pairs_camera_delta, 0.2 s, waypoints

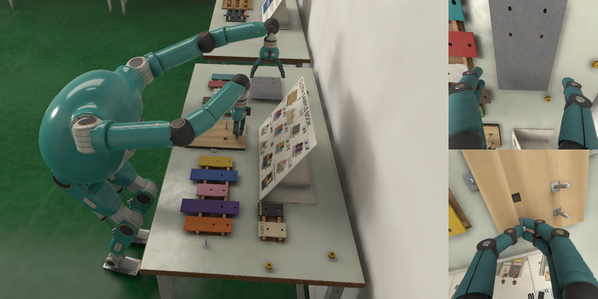R 55 -68 1509, -1 72 69, 26 -66 70, 0, tips 0 -7 145, 12 7 147, -12 5 146. L 205 -356 1778, -1 77 64, 100 5 -5, 126, tips 0 76 146, 12 -74 147, -12 -74 147. Base. Camera 1813, 1 -77 -64

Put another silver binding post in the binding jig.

R: position x=+0 y=+2 z=+1 rotation rx=+0.0 ry=+0.1 rz=+0.2 thumb thumb_x=+0 thumb_y=+3 thumb_z=-1 index index_x=+0 index_y=-5 index_z=-2 middle middle_x=+0 middle_y=+0 middle_z=+1 | L: position x=+0 y=+0 z=+0 rotation rx=+0.0 ry=+0.1 rz=+0.1 thumb thumb_x=+0 thumb_y=-1 thumb_z=+0 index index_x=+0 index_y=+0 index_z=+0 middle middle_x=+0 middle_y=+0 middle_z=+0
